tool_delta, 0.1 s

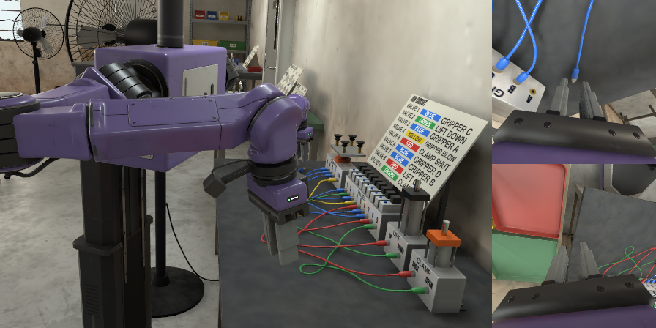R 73 329 623, 18 98 9, -44 0 90, 23. L 234 479 1657, 19 96 20, -73 -1 69, 23. Base. Camera 541, 2 30 95, 100 -5 0

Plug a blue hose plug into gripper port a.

R500500500 L501501515500499500500 B500500500
